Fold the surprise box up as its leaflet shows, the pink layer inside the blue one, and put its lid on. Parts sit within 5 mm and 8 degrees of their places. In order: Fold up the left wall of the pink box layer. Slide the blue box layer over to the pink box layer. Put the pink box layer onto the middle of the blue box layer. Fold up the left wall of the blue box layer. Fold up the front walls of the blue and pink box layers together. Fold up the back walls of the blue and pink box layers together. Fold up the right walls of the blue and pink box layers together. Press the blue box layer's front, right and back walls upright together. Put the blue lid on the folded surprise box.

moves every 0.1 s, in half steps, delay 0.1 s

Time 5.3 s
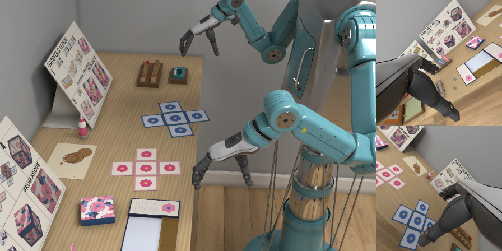C533 R518684657500600500400500496096t515488623i521606624m504606625e585688682 L527679473500600500600500504096t515512623i521394624m504394625e612666485

hold
B503497504
B510489514
B519478528
B528468540
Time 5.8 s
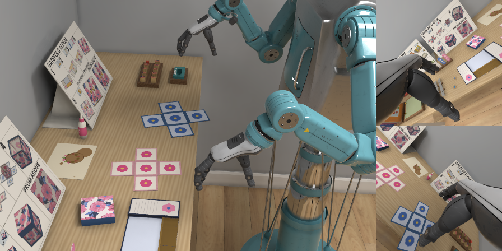C533 R514683656500600500400500493096t515488623i521606624m504606625e582688683 L529679473500600500600500507096t515512623i521394624m504394625e612666486

B535461549
B539458554
B540457556
B538459553
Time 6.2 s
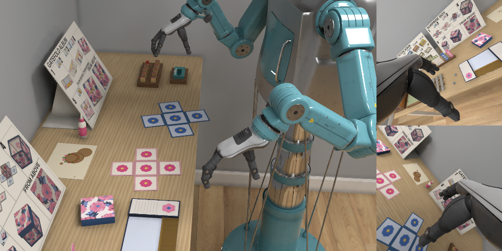C533 R490684656500600500402500478096t515488623i521606624m504606625e556688692 L532679477500600500598500522096t515512623i521394624m504394625e614666501

B533464547
B526472537
B517481525
B508491512
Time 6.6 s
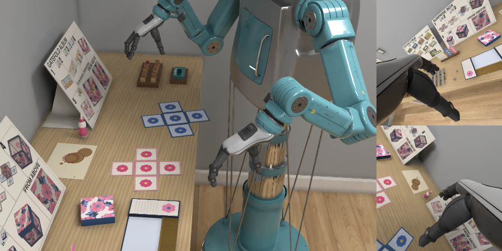C533 R470684652500600500406500465096t515488623i521606624m504606625e528688696 L535679480500600500594500535096t515512623i521394624m504394625e613666516

hold
hold
hold
hold
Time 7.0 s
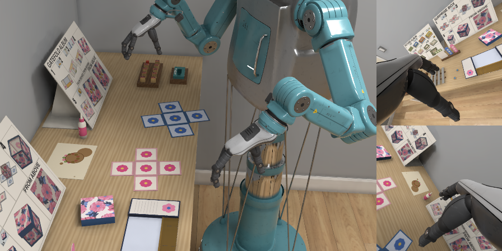C533 R469684651500600500407500464096t515488623i521606624m504606625e524688696 L536679480500600500593500536096t515512623i521394624m504394625e613666518

hold
hold
hold
R500502500 L500502500
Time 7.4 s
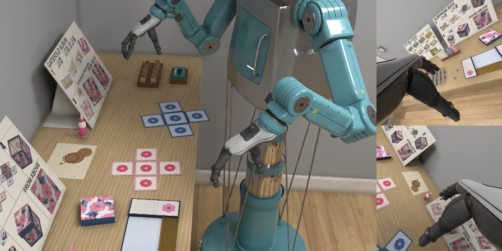C533 R469684651500600500407500464096t515488623i521606624m504606625e524688696 L536679480500600500593500536096t515512623i521394624m504394625e613666518

R500510500e500510502 L500510500e502506498
R500522500e498522502 L500522500e505518497
R500536500e496536501 L500536500e505530495
R498546500e497544504 L498546500e505538497
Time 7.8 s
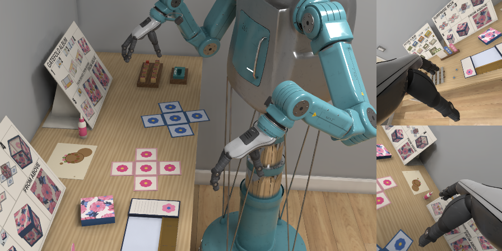C533 R469687651500600500407500464096t515488623i521606624m504606625e524690697 L536683480500600500593500536096t515512623i521394624m504394625e614667518

R498556500e503548505 L498556500e504544501
R500554500e503548505 L500554500e504544501
R502550500e502546502 L500550500e502544500
R500542500e496544501 L500542500e500542498
